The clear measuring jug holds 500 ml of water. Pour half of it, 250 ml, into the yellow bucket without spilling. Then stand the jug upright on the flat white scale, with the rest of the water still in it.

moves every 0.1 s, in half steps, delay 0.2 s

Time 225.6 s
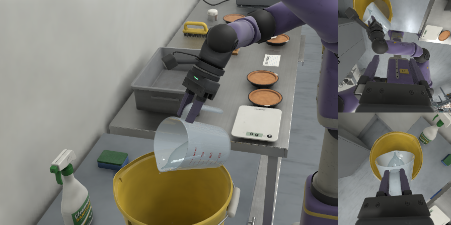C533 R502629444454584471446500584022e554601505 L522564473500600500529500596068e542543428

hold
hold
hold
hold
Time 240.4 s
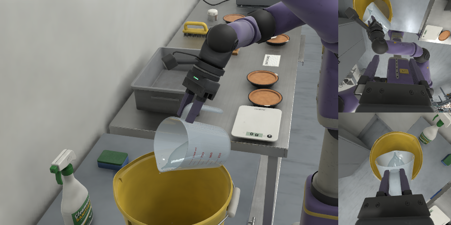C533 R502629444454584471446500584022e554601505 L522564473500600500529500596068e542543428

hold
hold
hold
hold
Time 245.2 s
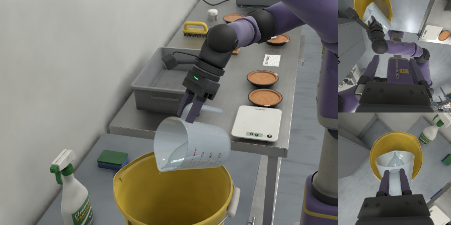C533 R502629444454584471446500584022e554601505 L522564473500600500529500596068e542543428

hold
hold
hold
hold
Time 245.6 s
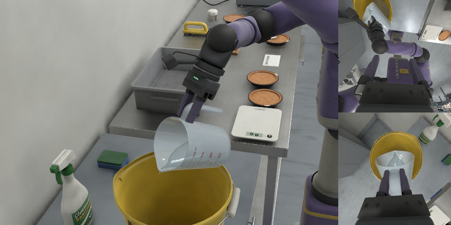C533 R502629444454584471446500584022e554601505 L522564473500600500529500596068e542543428

hold
hold
hold
hold
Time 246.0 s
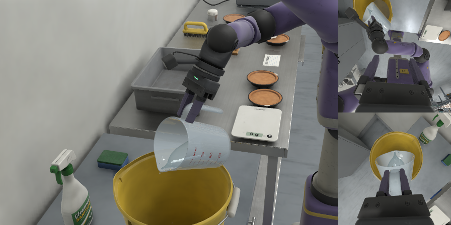C533 R502629444454584471446500584022e554601505 L522564473500600500529500596068e542543428

hold
hold
hold
hold
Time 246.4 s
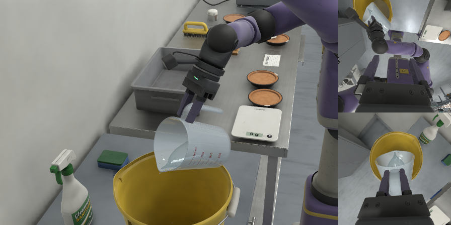C533 R502629444454584471446500584022e554601505 L522564473500600500529500596068e542543428

hold
hold
hold
hold
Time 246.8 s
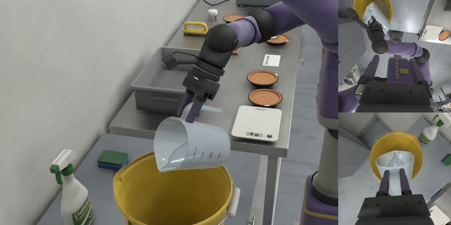C533 R502629444454584471446500584022e554601505 L522564473500600500529500596068e542543428

hold
hold
hold
hold
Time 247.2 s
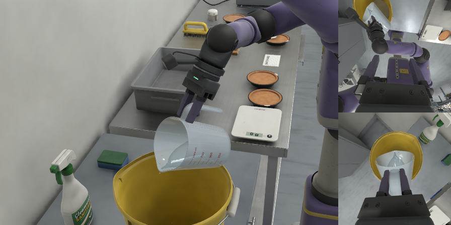C533 R502629444454584471446500584022e554601505 L522564473500600500529500596068e542543428

hold
hold
hold
hold
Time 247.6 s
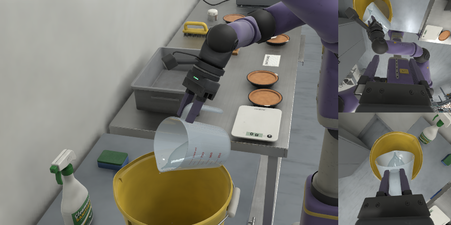C533 R502629444454584471446500584022e554601505 L522564473500600500529500596068e542543428

hold
hold
hold
hold
